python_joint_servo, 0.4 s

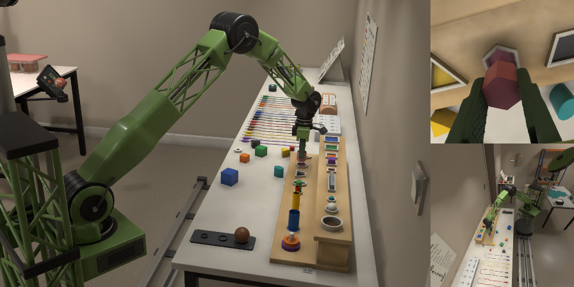R joints 3 48 86 0 46 49, 964 -50 62, 0 0 -100, -79 -61 0, 31. Torso joints 550. Base. Camera -374 -1151 826, 58 72 -38, 78 -63 0
arm.servo_j([0.055, 0.844, 1.505, 0.002, 0.797, 0.855])
arm.gripper.move(0.031)
torso.move(0.550)
base.move(0.000, 0.000, 0.000)

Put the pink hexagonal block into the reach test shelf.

arm.servo_j([0.060, 0.851, 1.500, 0.000, 0.792, 0.852])
arm.gripper.move(0.022)
